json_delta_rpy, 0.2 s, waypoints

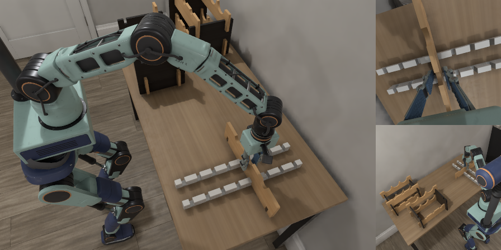R 576 -313 813, 0 0 -100, -100 0 0, 30. Base. Camera 205 -662 1642, 22 56 -80, 93 -36 1

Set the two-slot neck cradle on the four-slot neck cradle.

{"arm": {"position": {"x": 0.0, "y": -0.1, "z": 0.1}, "grip": 0.00}, "base": {"forward": -0.2, "left": 0.0, "turn_left": 0.0}}
